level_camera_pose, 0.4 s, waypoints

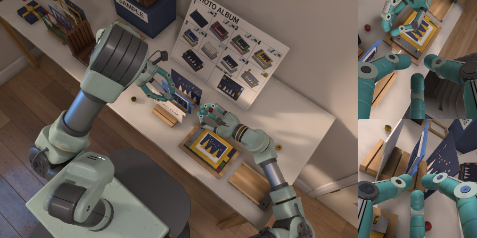R 111 897 449, -72 29 63, 66 2 75, 13, tips 0 -15 147, 13 7 146, -12 7 147. L -17 767 442, 66 67 -34, 26 -63 -73, 19, tips 0 18 147, 15 -9 147, -15 -9 147. Base. Camera 1802, 2 91 42, 100 -2 0
R528724362428529563566502575013t500500500i500500500m500500500 L496692360566567466526437427019t500500500i500500500m500500500 B500500500

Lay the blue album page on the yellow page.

R518728371427527562565500576013 L496692360566567466526437427020
